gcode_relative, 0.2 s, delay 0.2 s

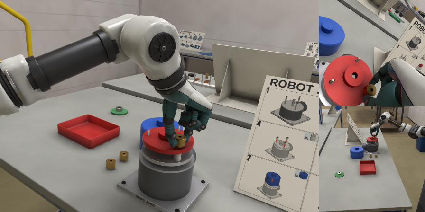R 497 -663 151, -1 -1 -100, 98 -22 -1, 9, tips 15 31 124, 15 65 125, 6 45 63, -10 41 57, -22 42 51. Base. Camera 79 -900 387, 77 54 -33, 60 -80 8

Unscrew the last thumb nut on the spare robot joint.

G91 G1 X0.7 Y-0.7 Z-0.3 A-0.4 B0.1 C0.9 S0.0
M100 (index) 0.0 1.8 1.3
M100 (ring) 0.6 1.5 -1.6
